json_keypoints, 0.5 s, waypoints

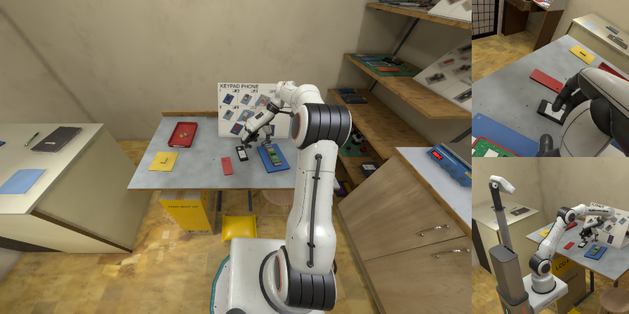R 601 84 64, -18 -6 -98, -29 96 0, 29, tips 23 32 155, 23 102 157, 9 62 105, -14 57 94, -30 55 84. Base. Head 3 49. Camera 20 160 650, 65 3 -76, 5 -100 0
{"arm": {"points": [622.4, 90.3, 181.5, 607.9, 60.3, 63.7, 593.9, 107.0, 63.6], "thumb": [23.3, 31.6, 154.8], "index": [23.1, 101.6, 156.7], "middle": [9.2, 61.8, 105.0], "ring": [-13.8, 57.2, 93.5], "little": [-30.4, 55.2, 84.0]}, "base": [0.0, 0.0, 0.000], "head": [0.052, 0.856]}

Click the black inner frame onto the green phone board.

{"arm": {"points": [636.5, 159.9, 146.1, 624.6, 131.0, 27.8, 611.0, 177.6, 27.7], "thumb": [22.7, 31.6, 154.8], "index": [23.1, 101.7, 156.6], "middle": [9.2, 61.9, 104.5], "ring": [-13.9, 57.2, 93.5], "little": [-30.1, 55.3, 83.2]}, "base": [0.3, -0.2, 0.000]}
